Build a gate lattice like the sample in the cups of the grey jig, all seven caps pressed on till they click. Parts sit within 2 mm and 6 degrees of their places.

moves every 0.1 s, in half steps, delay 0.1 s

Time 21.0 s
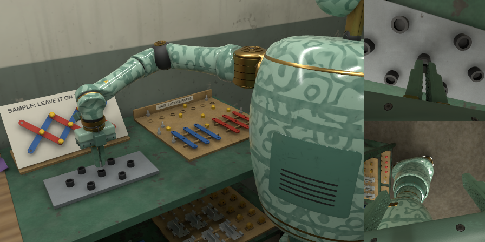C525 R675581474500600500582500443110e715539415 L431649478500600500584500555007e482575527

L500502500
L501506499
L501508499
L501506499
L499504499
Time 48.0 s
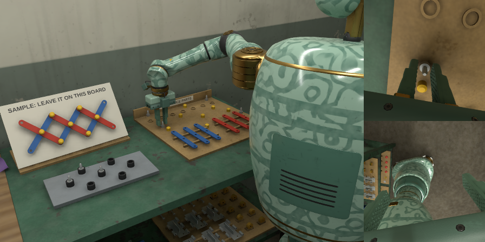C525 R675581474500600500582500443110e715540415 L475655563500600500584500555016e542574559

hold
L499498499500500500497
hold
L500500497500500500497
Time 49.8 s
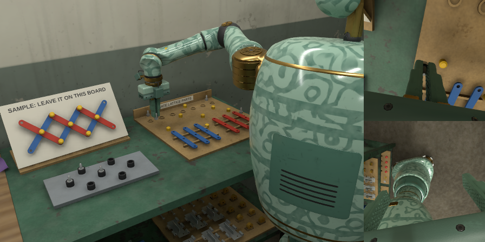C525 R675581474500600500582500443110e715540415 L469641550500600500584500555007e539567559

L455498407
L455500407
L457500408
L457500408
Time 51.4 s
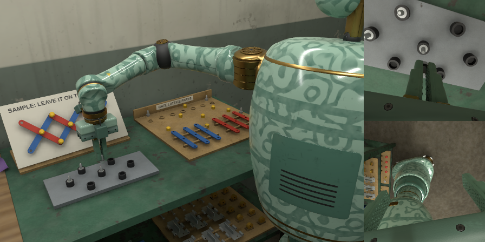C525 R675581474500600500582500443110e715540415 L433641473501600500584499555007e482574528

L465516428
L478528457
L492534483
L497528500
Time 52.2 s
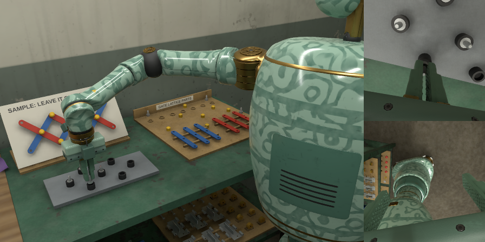C525 R675581474500600500582500443110e715540415 L427649461500600500584499555007e474577513

hold
hold
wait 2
L499502501
hold
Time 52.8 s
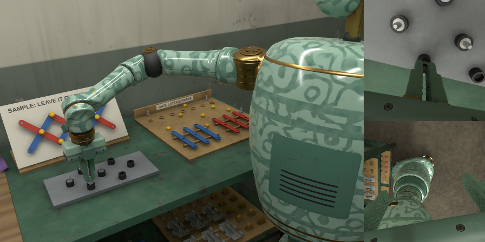C525 R675581474500600500582500443110e715540415 L427650461500600500584500555007e474577514

L500502500
L501502499
L500504500
L500502500
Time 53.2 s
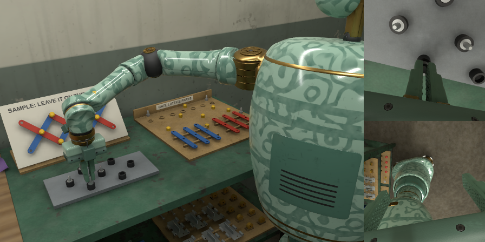C525 R675581474500600500582500443110e715540415 L427650461500600500584500555007e474577513

hold
hold
L500502500
L500504500
L500506500
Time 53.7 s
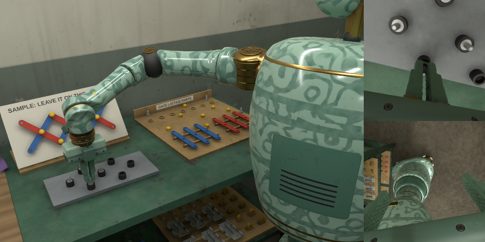C525 R675581474500600500582500443110e715540415 L427651461500600500584500555007e474577513

hold
L500504500
L500504500
hold
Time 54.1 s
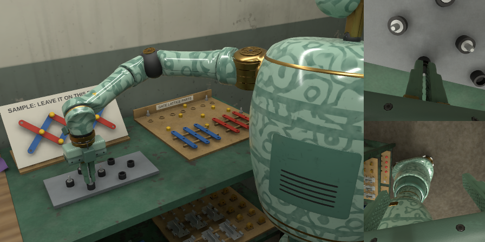C525 R675581474500600500582500443110e715540415 L427652461500600500584500555007e474577513

hold
hold
L501500499500500500513
hold
L500500500
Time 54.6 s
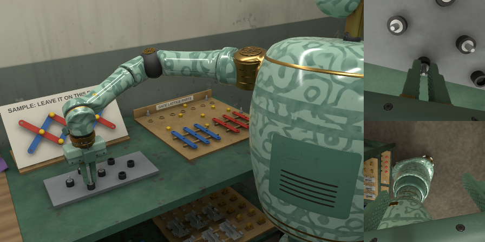C525 R675581474500600500582500443110e715540415 L427652461500600500584500555020e474577513

hold
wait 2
L499490499
L500478500
L503462509
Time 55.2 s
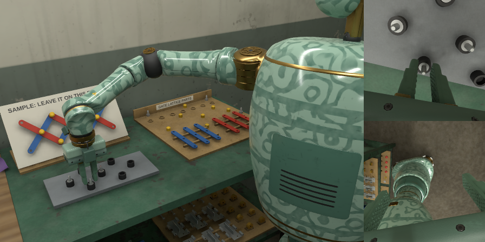C525 R675581474500600500582500443110e715540415 L427651461500600500584500555020e474577513

L509452521
L522458546
L532474571
L540488589503500500500
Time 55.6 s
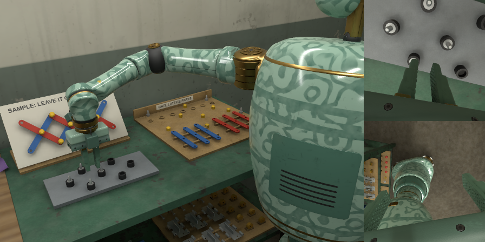C525 R675581474500600500582500443110e715540415 L430643468500600500584500555020e477575519

L542496593
L543498594503500500500
L543498597504500502500
L543498597504500502500
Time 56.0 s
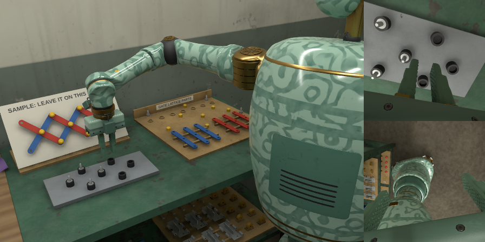C525 R675581474500600500582500443110e715540415 L439642488499600502584500555020e488573535

L543500594504500502500
L540500594506500503500e571492548
L540498594507500502500
L540498594507500502500
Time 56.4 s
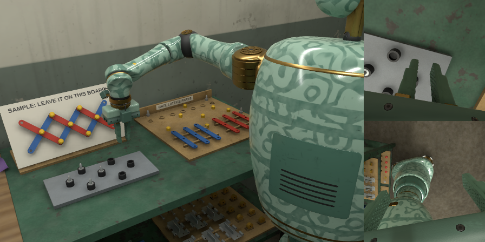C525 R675581474500600500582500443110e715540415 L447641508496600505583500555020e503571547

L543498594506500503500
L543498594506500503500
L543498594506500503500
L542498593506500503500
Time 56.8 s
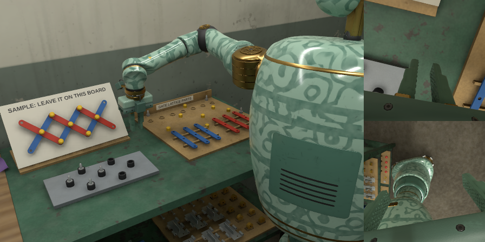C525 R675581475500600500582500443110e715540415 L456641528494599509583500555020e519568555

L542498593506500503500
L537498594504500502500
L532500594504500502500
L519502598504500502500
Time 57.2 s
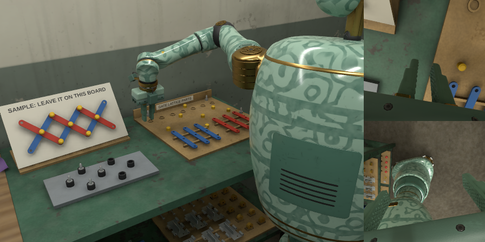C525 R675581474500600500582500443110e715540415 L464641547492599511583500555020e534566558

L505504601
L492506599
L485508600
L481508599503500500500
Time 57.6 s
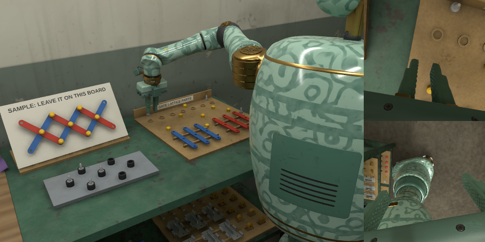C525 R675581474500600500582500443110e715540415 L465642568492599512583500555020e539566559

L481510599
L481524579
L483538558
L487540532
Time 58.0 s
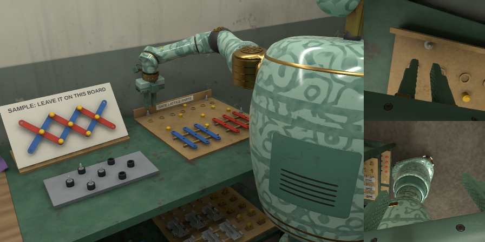C525 R675581474500600500582500443110e715540415 L461646587492599513583500555020e533571558

L490534515
L491526505
L494520506
L496514504
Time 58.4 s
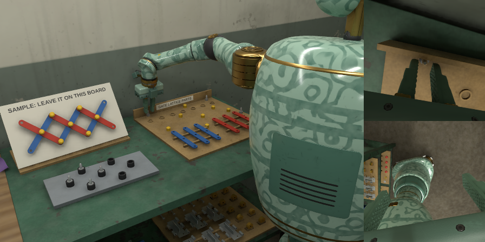C525 R675581474500600500582500443110e715540415 L459653591492599513583499555020e528577557

L496512501
L497508500
hold
hold
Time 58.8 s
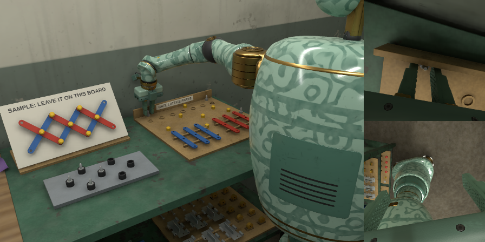C525 R675581474500600500582500443110e715540415 L459656591492599514583499555020e527579557

hold
L500498500500500500496
hold
L500500500500500500496
hold
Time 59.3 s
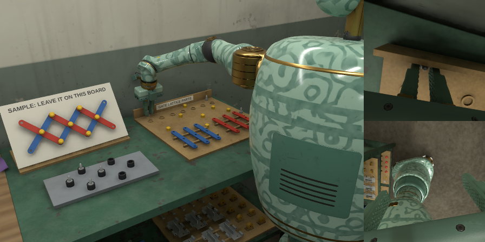C525 R675581474500600500582500443110e715540415 L459655591492599514583499555011e527579557

L499498499500500500497
L499498499
L500498500500500500497
hold
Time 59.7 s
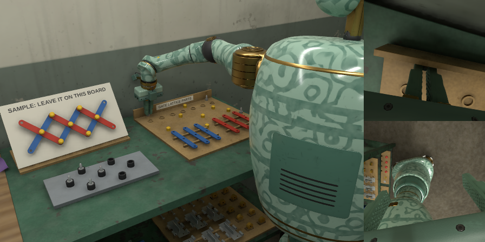C525 R675581474500600500582500443110e715540415 L459655591492599514583499555007e527579557

hold
hold
L502490496
L503476494
L506458489
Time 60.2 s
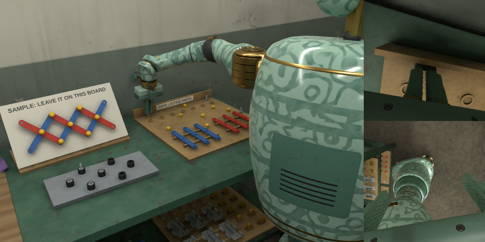C525 R675581475500600500582500443110e715540415 L459654591492599514583499555006e527578557

L509444480
L515444455
L519454427
L519472407
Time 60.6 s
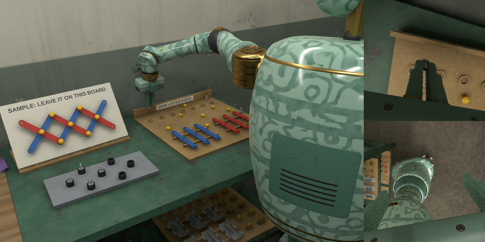C525 R675581475500600500582500443110e715539415 L461644584491599514583499555006e532571558

L519486399
L518496394
L517500393
L507500391
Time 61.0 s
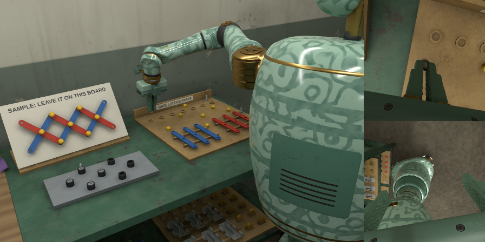C525 R675581474500600500582500443110e715540415 L465641564491599514583499555006e539566559

L495500391
L486500389
L480502392
L478502396
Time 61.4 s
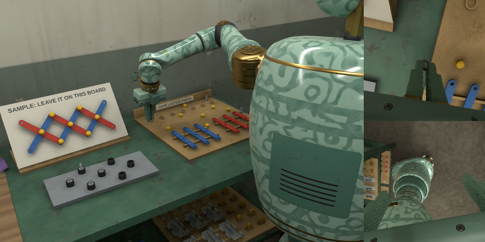C525 R675581474500600500582500443110e715540415 L464641541491599514583499555006e536566558

L477500398
L475498396
L477500395
L478500396
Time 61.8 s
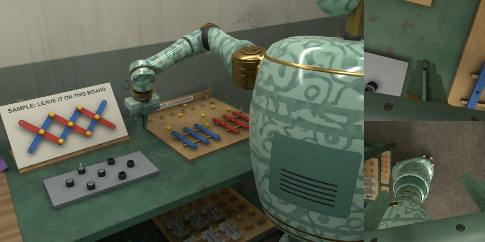C525 R675581474500600500582500443110e715540415 L460641520492599514583499555006e522567555

L477500398
L475500399
L477500398
L477500395
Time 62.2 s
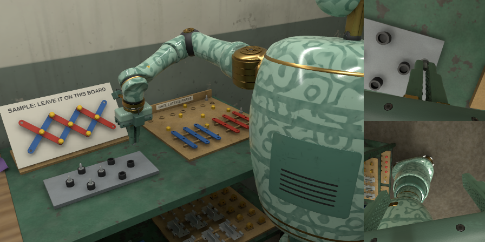C525 R675581474500600500582500443110e715540415 L455641498492599514583499555006e505570548

L477500398
L477504403
L481512416
L487528443
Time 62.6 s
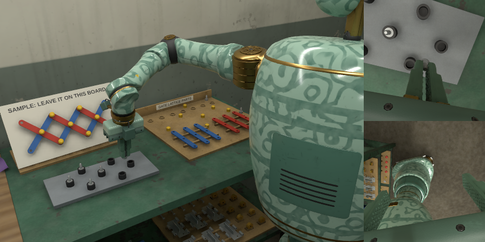C525 R675581474500600500582500443110e715540415 L450642478492599514583499555006e489572535

L495538474
L497532494
L500518500
L500512500
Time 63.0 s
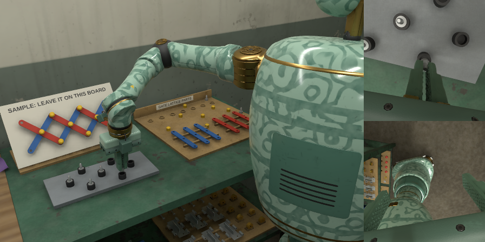C525 R675581474500600500582500443110e715540415 L449648472492599514583499555006e483574528

L500510500
hold
hold
hold
L500502500
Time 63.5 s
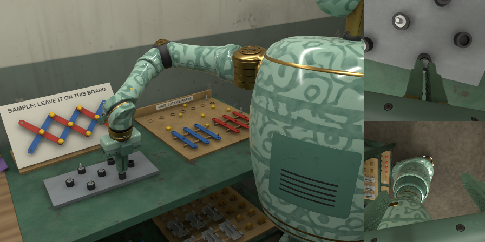C525 R675581474500600500582500443110e715540415 L449650472492599514583499555006e483574528

L500504500
L500504500
L500502500
L500502500
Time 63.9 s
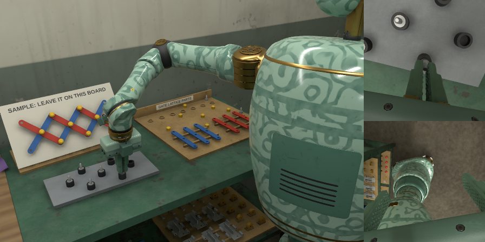C525 R675581474500600500582500443110e715540415 L449651473492599514583499555006e483574528

L500502500
hold
hold
L500500500
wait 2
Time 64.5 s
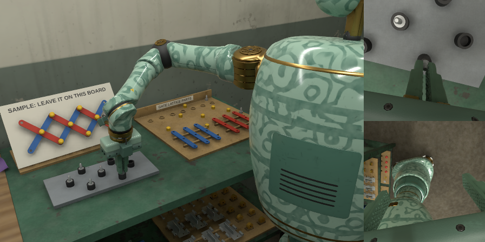C525 R675581474500600500582500443110e715540415 L449651473492599514583500555006e483574528

L499500499
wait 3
L500502500
hold
L500504500
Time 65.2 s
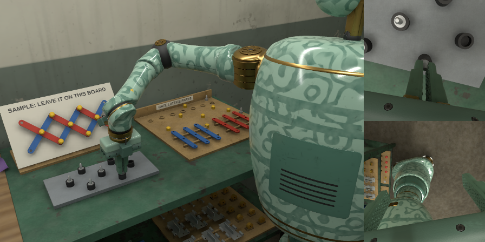C525 R675581474500600500582500443110e715540415 L449651473492599514583499555006e482574528

L500504500
L500504500
L500504500
hold
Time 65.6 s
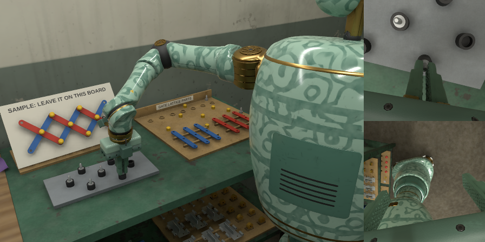C525 R675581474500600500582500443110e715540415 L449652473492599514583499555006e482574528

hold
L500500500
hold
L500500500500500500514
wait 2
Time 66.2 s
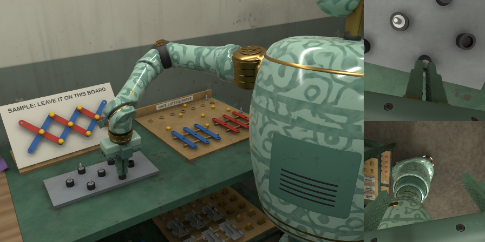C525 R675581474500600500582500443110e715540415 L449653473492599514583499555018e482574528

hold
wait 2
L500488500
L500476500
L504460507
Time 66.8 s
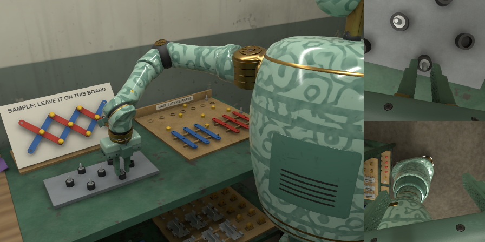C525 R675581474500600500582500443110e715540415 L449650473492599514583499555020e483574528

L509452519
L523458547
L537474573
L546488589
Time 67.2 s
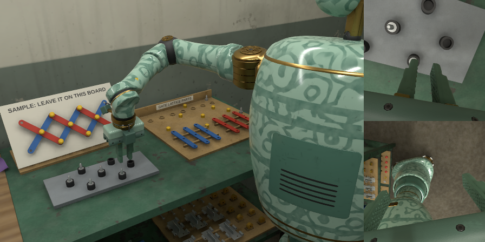C525 R675581474500600500582500443110e715540415 L452643479491599513583500556020e487573534

L549496592
L547500593503500500500
L546500592
L547500593503500500500
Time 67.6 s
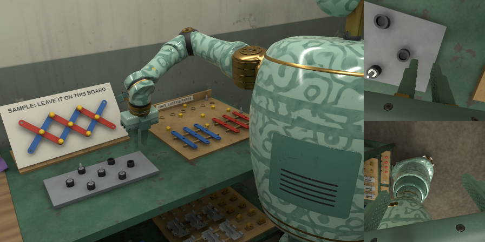C525 R675581474500600500582500443110e715539415 L462642499491599514583500556020e504569547

L546500594503500500500
L546500594504500502500
L547500593e603486524
L546498594504502502500
